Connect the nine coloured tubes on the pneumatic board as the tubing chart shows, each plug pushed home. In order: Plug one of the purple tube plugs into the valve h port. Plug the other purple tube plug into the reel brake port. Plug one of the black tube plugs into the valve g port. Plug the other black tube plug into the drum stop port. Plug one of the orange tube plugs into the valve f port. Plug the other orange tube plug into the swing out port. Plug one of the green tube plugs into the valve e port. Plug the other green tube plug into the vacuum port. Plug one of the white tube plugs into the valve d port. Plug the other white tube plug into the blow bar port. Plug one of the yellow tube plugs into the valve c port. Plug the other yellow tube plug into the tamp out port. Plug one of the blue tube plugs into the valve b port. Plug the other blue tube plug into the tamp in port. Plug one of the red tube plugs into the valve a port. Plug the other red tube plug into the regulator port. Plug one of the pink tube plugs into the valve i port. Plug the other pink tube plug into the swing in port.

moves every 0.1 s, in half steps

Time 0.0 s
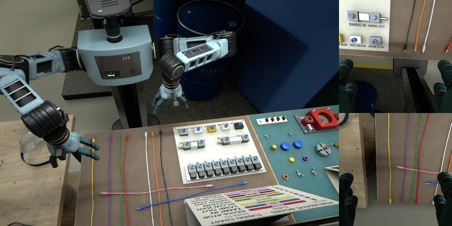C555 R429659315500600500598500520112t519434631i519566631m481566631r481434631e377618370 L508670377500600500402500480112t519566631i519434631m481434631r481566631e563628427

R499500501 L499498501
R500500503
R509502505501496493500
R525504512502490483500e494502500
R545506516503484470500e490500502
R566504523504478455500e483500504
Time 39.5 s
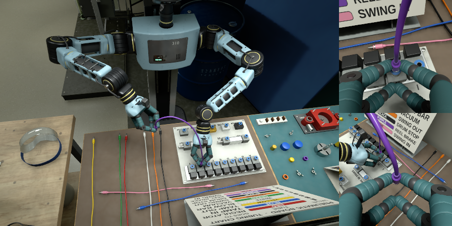C555 R491664347557571459441500419005t519491630i519512630m481505630r481495630e398631415 L543716334498572430400502506005t519511630i519490630m481495630r481505629e598648420

L501526501
L501528501
L500528500e491504495
L500528503t500477487i500534477e490504493
Le490506493
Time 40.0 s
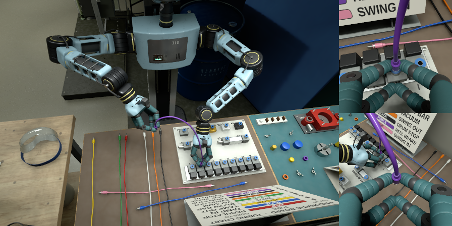C555 R491664347557571458441500419005t519491630i519512630m481505630r481495630e398631415 L543717334498571429400502506005t520510630i519489631m481495630r481505629e597649419

L500500500503500500500
hold
hold
hold
hold
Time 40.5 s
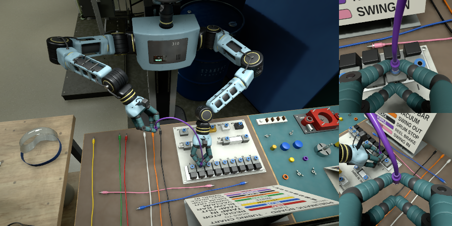C555 R491664346557571459441500419005t519491630i519512630m481505630r481495630e398631415 L543717334498571430400502506005t519510629i519489631m481495630r481505629e597648419

hold
L501500501503500500500
L501498501
hold
L501498501
hold
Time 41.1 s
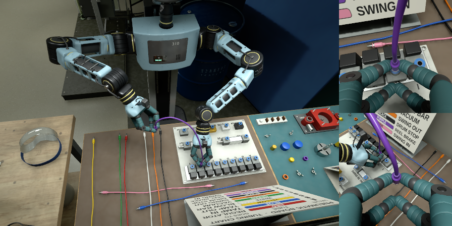C555 R491664346557571459441500419005t519491630i519512630m481505630r481495630e398631415 L543717334498572431400502506005t519510629i519489631m481495630r481505629e597648419

L501498501
hold
hold
Lt500489495i500520490m500517490r500483490
Lt501500500i500500499m500499500r500499500
L501498501t500502500i500498500m500498500r500502500
Lt500503500i500497500m500497500r500503500
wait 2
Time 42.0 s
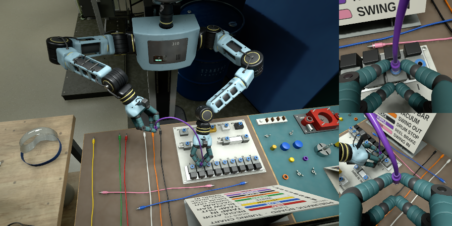C555 R491664346557571459441500419005t519491630i519512630m481505630r481495630e398631415 L543716333498572431400502506012t520514630i519485631m481492630r481508630e597647419

hold
Lt500498500
L500496506t500499500i500498500m500496500r500505500
L500490511t500501501m500494501r500507501
L502478521
L501466534m500496500
L502452548t499502500m500497500r500502500
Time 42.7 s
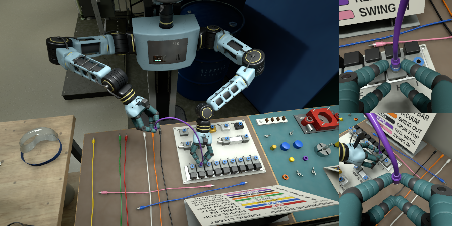C555 R491664346557571459441500419005t519491630i519512630m481505630r481495630e398631415 L543714336498572431400502506015t520514630i519483631m481486631r481514631e599646421

L503438562r500502500
L503424573t499502500
L504412585m500499501
R506498508 L505404592t500501501
R516498515500502500500 L506400595m500499500
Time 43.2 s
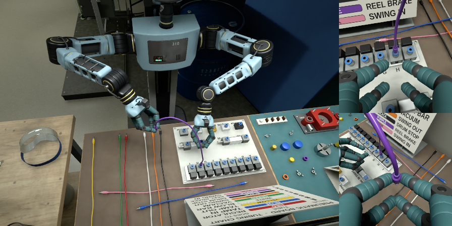C555 R491664346557571459441500419005t519491630i519512630m481505630r481495630e398631415 L544699350498572430400502506017t518517631i519483631m481483631r481516631e607638429

R534498528499506501500 L504400593506500500500
R554498544500508503500 L504402590511500500500
R576496562499512504500 L505402580521500498500
R594496578499514504500e557440485 L505400572532500497500e503448532
R604496587499516504500e574428484 L507400563540500498500e494448524
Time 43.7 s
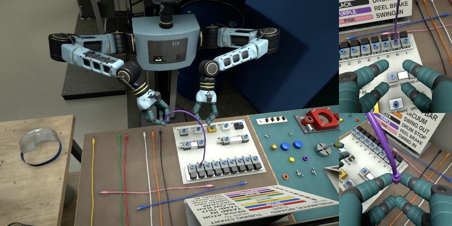C555 R502664355553572455436499423005t519491630i519512630m481505630r481495630e404625413 L545679367498577437400502506018t519517631i519483631m481483631r481516631e612630439

R612496591499516504500e591424483 L512400557542500498500
R613496593500516503500e606426486 L531408552542498498500
R614496594500516503500e617430491 L559422548540498498500
R612498591499516501500e624436497 L590438544537496501500
R607504587499516501500e628446503 L615454540534496501500
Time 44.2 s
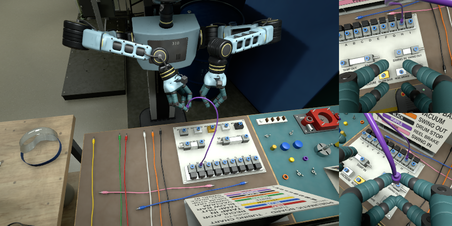C555 R524663373545573449428496431005t519491630i519512630m481505630r481495630e425610411 L553663378499592460400501505018t519517631i519483631m481483631r481516631e614624445

R597520575499514501500e623462505 L630462538531494501500
R580540560500512503500 L639468538530494500500
R560562538e587520474 L633470535527494500500
R538578518500504500500e550594421 L620474532525494499500
R521590503e527646394 L605476528523494499500
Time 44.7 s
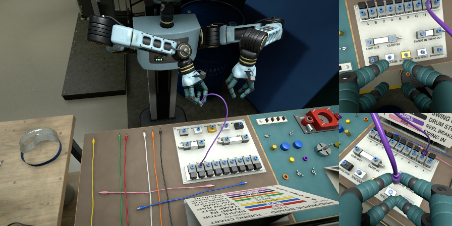C555 R540672384540574445423494437005t519491630i519512630m481505630r481495630e445608408 L579656386499598478400499501018t519517631i519483631m481483631r481516631e621629455

R510602493e515672397 L584480520518494498500
R507610487e514666423 L564484518515496498500
R505612491e510648447 L542490514
R504606496e511626467
R501590499e508606480
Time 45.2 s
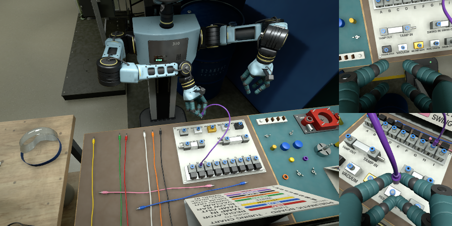C555 R543693382540574445423495437005t519491630i519512630m481505630r481495630e448639392 L592654389499599487400499499018t519517631i519483631m481483631r481516631e623631458

R499572499e505592488
R497552500e498572493
R497536500e500552497
Re499534499
R499508501
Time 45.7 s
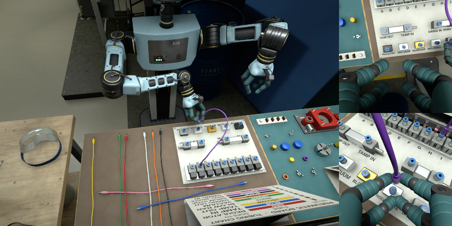C555 R543704382540573445423495437005t519490630i519512630m481505630r481495630e448653391 L592654389500599488400500499018t519517631i519483631m481483631r481516631e623630458

R497502503 L497498503
hold
hold
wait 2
R496498502 L496498502
L493498502
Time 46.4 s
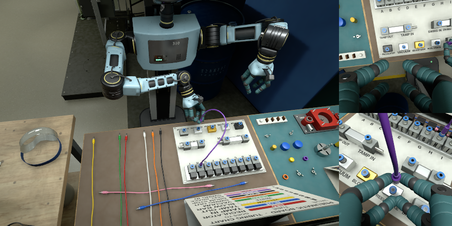C555 R543705382540573445423495437005t519490630i519512630m481505630r481495630e448654391 L592654389500599488400500499018t519517631i519483631m481483631r481516631e623630458

hold
hold
hold
hold
R500516506500502497500e500522500
R500532508500502494500e500550503
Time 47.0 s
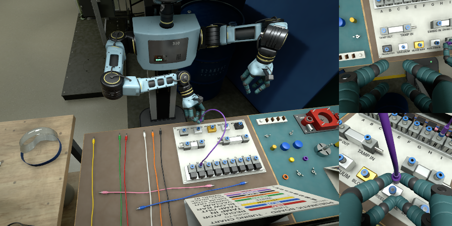C555 R543705382540573445423495437005t519490630i519512630m481505630r481495630e448655391 L592654389500599488400500499018t519517631i519483631m481483631r481516631e623630458

R500546508e496568504
R499548507e496570507
R499544504e495564509
R497538503e495554509
R497532503e495544509
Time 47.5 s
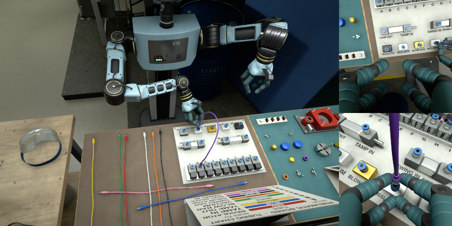C555 R543714383541573445422497437005t519490630i519512630m481505630r481495630e447667392 L592654389500599488400500499018t519517631i519483631m481483631r481516631e623630458

R497528503e496534507
Re497524506
hold
R497504500
hold
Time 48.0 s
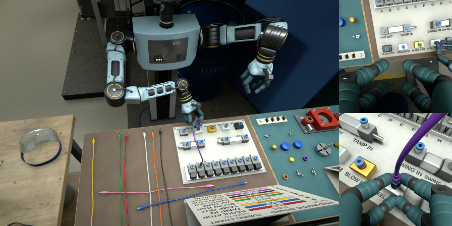C555 R543717383541572445422497437005t519490630i519512630m481505630r481495630e447672393 L592653389500599488400500499018t519517631i519483631m481483631r481516631e623630458

hold
hold
R499504501503500500500
R499508501506500503500e502514504
R497512500509500505500e503518506
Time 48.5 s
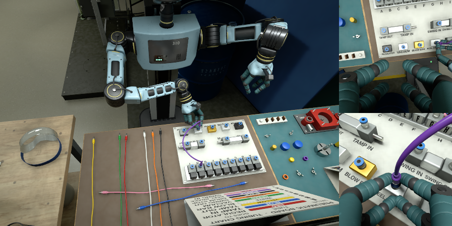C555 R543717383541573445422497437005t519491630i519512630m481505630r481495630e447672393 L592653389500599488400500499018t519517631i519483631m481483631r481516631e623630458

R497516500e502524507
R499516501e500526508
R499520501503500503500e500528508
R497522500e500530511
R497526500e500532511
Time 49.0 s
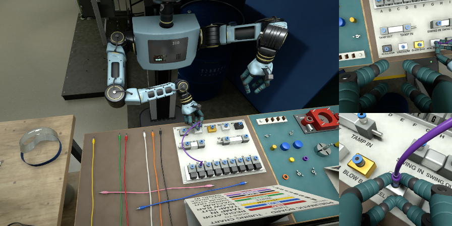C555 R543719383540575447422498437005t519490630i519511630m481505630r481495630e447677394 L592653389500599488400500499018t519517631i519483631m481483631r481516631e623630458

R497526500e499530513
R499528499t499522487i500467478e499530513
R499500499500500500500e500498500
R499498499501500501500
hold
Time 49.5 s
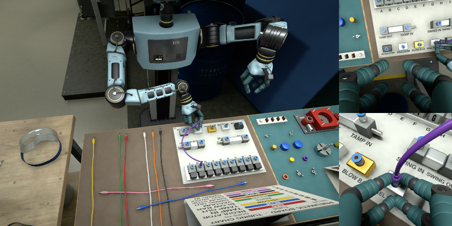C555 R543720383540575447422497437005t519491630i519512630m481504629r481495630e446679395 L592654389500599488400500499018t519517631i519483631m481483631r481516631e623630458

hold
hold
hold
R497500500501500501500
Re502512504
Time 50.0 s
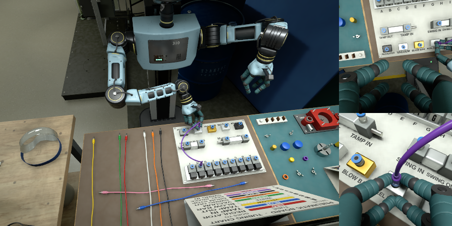C555 R543719383540575447422497437005t518491630i519512630m481504629r481495630e446679395 L592653389500599488400500499018t519517631i519483631m481483631r481516631e623630458

R497498500
R499498501501500501500e500522508
Re502516507
hold
hold
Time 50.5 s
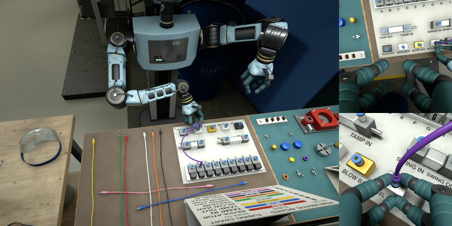C555 R543719383539576448422497438005t518491630i519512630m481504629r481495630e447682396 L592653389500599488400500499018t519517631i519483631m481483631r481516631e623630458

hold
Rt500517491i499474485m500476484r500525484
Rt500506498i500490497m500491496r500509496
Rt500499500i500501500m500501500r500499500e499512504
R497498500t500497500i500503500m500503500r500497500
Rt500497500m500503500r500497500
hold
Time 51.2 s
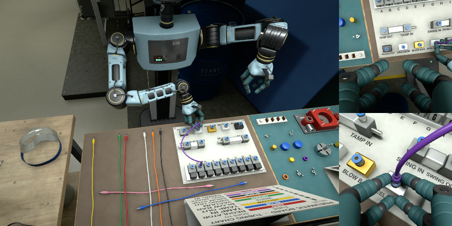C555 R543719383539576448422497437012t518487630i519515630m481506629r481491631e447683397 L592653389500599488400500499018t519517631i519483631m481483631r481516631e623630458

hold
Rt500501499i500498499m500503500
Rt500501500
Rt500501500i500498500e499510504
R497498503t500499500i500500501m500504501r500499499
R495494506i500500501m500505501e499520510
R492486512i500500499r500499500e496520510
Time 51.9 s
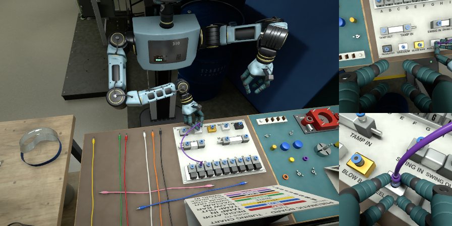C555 R543719383539576448422497437012t518487630i519514630m481509629r481490630e447685398 L592653389500599488400500499018t519517631i519483631m481483631r481516631e623630458

R484472521i500500499m500502501e495522512
R477456531501500501500m500499500
R469436540507500504500t500499500i500501500m500503500r500495500
R465416547513500509500t500498501i500502501m500504501r500495501
R463396550522500517500t500497501m500505501r500495501e525454479
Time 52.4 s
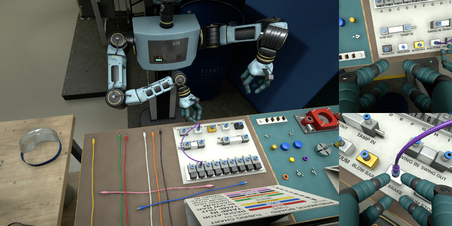C555 R538710389538578451422498437013t518485630i519515630m481513630r481486630e446686398 L592653389500599488400499499018t519517631i519483631m481483631r481516631e623630458

R461382551528500523500i500502501e540438474
R463370550534500525500e551414471
R467364545535500527500e550392470
R472358539535500527500r500499500e543364471
R475356534535500527500e533342479
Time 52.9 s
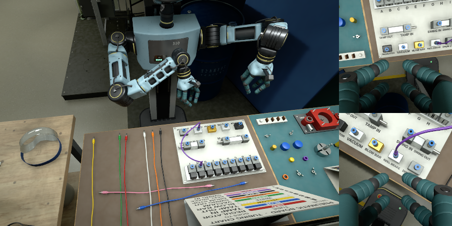C555 R532688397526591466422499437017t518483631i519516631m481516631r481484631e454669393 L592654389500599488400500499018t519517631i519483631m481483631r481516631e623630458

R480356528535500527500e519336491
R484364523534500525500e517342505
R489384517528500520500e512368514
R492414512522500515500e506400517
R493448507e502440513
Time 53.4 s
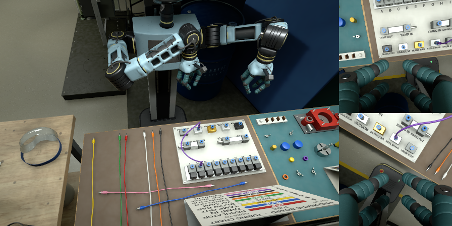C555 R528661402508599488423499437017t518483631i519517631m481516631r481483631e457641393 L592654389500599488400500499018t519517631i519483631m481483631r481516631e623630458

R496474504
hold
hold
hold
B501499500
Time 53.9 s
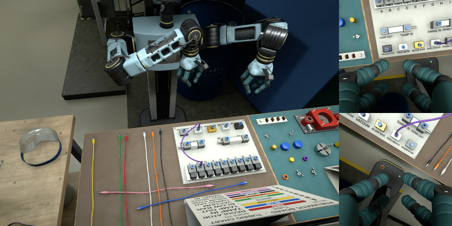C555 R528658403507599491423500437017t518483631i519517631m481516631r481483631e457637394 L592653389500599488400500499018t519517631i519483631m481483631r481516631e623630458

B507494500
B519485500
B531476500
B539470499
B540468499
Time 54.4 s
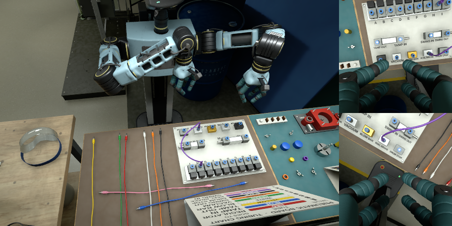C555 R519658387507599491423500437017t518483631i519517631m481516631r481483631e450637381 L583654373500599488400500499018t519517631i519483631m481483631r481516631e616630445

B534472499
B523481500
hold
hold
hold
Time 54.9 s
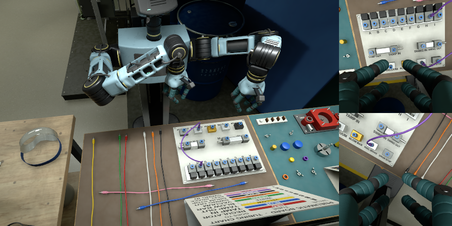C555 R515657380507599491423500437017t518483631i519517631m481516631r481483631e444637370 L578653366500599487400500499018t519517631i519483631m481483631r481516631e609631435

hold
hold
hold
hold
hold
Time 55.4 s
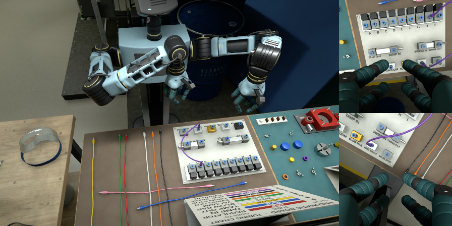C555 R514658379507599491422500437017t518483631i519517631m481516631r481483631e444637370 L578654365500599488400500499018t519517631i519483631m481483631r481516631e609630434

hold
hold
hold
hold
hold
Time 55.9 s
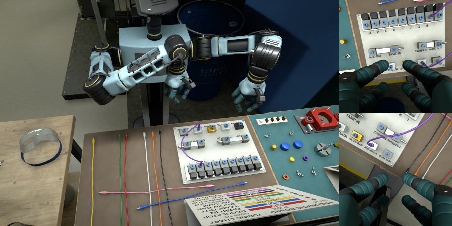C555 R515658379507599491423500437017t518483631i519517631m481516631r481483631e444637370 L578654365500599488400500499018t519517631i519483631m481483631r481516631e609630434

R494500503 L494498503
R483500498499494499500e477494498 L482498505503500500500
R463502490500488497500e449490497 L462500503506502500500
R431506478500476494500e405484497 L427502503510504498500
R401510469500466492500e366482504 L394502503513504498500
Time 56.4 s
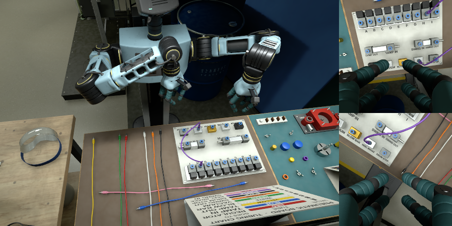C555 R509658377510599491428501431017t518483631i519517631m481516631r481483631e437636370 L572654365500600491400500500018t519517631i519483631m481483631r481516631e608629432

R377512460498458490500e339488515 L369502504515504498500
R365512458500454489500e335508526 L356504506518506498500
R361514456500452489500 L352504505520506499500
R362516455500450489500 L350506506521506500500
R362516452498450490500 L352506505521506500500
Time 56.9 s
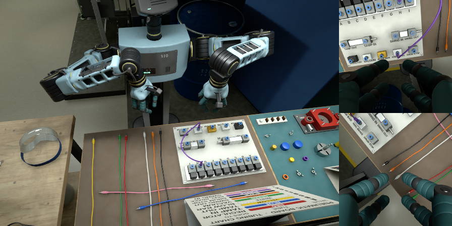C555 R483661368520598495454505411017t518483631i519517631m481516631r481483631e405638374 L543655366502600504400502504018t519517631i519483631m481483631r481516631e596621418

R362516452498450490500 L350506506520506499500e399470424
R362516452498450490500 L350506506520506499500e389474428
R364516454498450490500 L349506508520506499500e382482433
R366516453498450490500 L350508506520506499500e376492437
R375518456498450490500 L356512506520506499500e373502443
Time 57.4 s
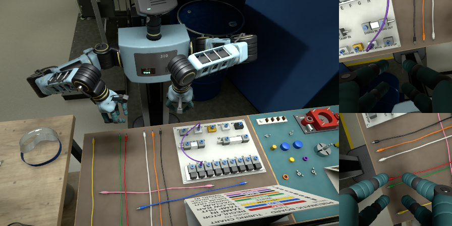C555 R456665358529596502488506401017t518483631i519517631m481516631r481483631e383649387 L513656367504598518400503508018t519517631i519483631m481483631r481516631e574616403

R396520459498450490500 L373530506521506500500e385514451
R421524468498450490500 L397550506521506500500
R454528477497450489500 L431584507521506500500
R479534484497450489500 L459610509521506500500
R497536489497452489500 L481632509521506500500
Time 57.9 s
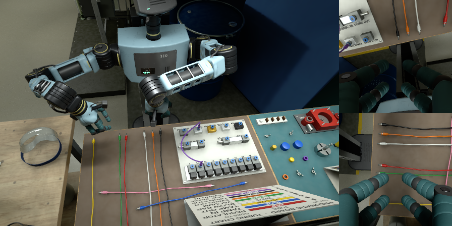C555 R443670352534593512523504403017t518483631i519517631m481516631r481483631e377653394 L496670368506594533401502513018t519517631i519483631m481483631r481516631e556622394

R502536491498452490500 L489640512521506500500
R504534493498452490500 L492644512523506499500
R504534496498454490500 L492642512521506498500
R503526497497464492500 L493636513518506498500e476576478
R504520498498474493500 L495628514514504499500e477564484
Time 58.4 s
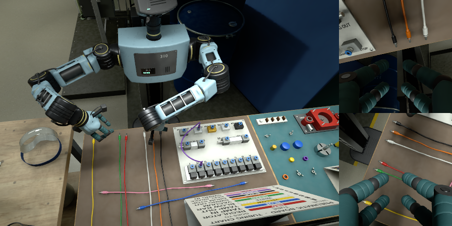C555 R443677350536591522551501414017t518483631i519517631m481516631r481483631e378657392 L494698369509588547402501517018t519517631i519483631m481483631r481516631e552637387

R503510500498484496500 L499614516e488556489
L502598515e494548492
L503574514
L503552511
L503530508
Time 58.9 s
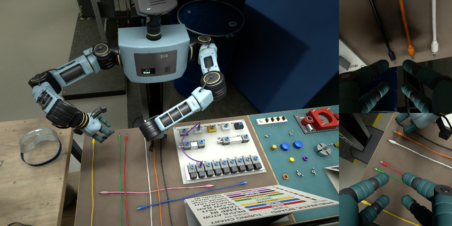C555 R443678350536590524556500417017t518483631i519517631m481516631r481483631e379657392 L494715372509587549402500518018t519517631i519483631m481483631r481516631e550647386

hold
hold
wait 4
R504498504 L504498501
L506500503
R507498504
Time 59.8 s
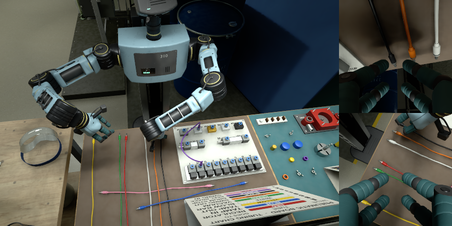C555 R443678350536590524556500417017t518483631i519517631m481516631r481483631e379657392 L494717372509587549402500518018t519517631i519483631m481483631r481516631e551647386

hold
hold
hold
R500500503 L501498501
L503500503t500494499i500505500m500504500r500496500
L513514501500488500500
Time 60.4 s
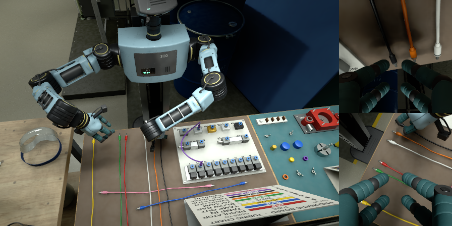C555 R444678350536590524556500417017t518483631i519517631m481516631r481483631e379657391 L494717372509587549402500518013t519514631i519485631m481484631r481515631e551647386

L523530499500474500500t500495500i500505500m500504500
R503498503 L521542506500464500500i500503500m500504500r500496500
L515546516500462500500t500496499i500507498m500507498r500494498
L505538524500472500500t500499500i500501500m500502500r500498500
L501524525t500496498i500506497m500505498r500495498
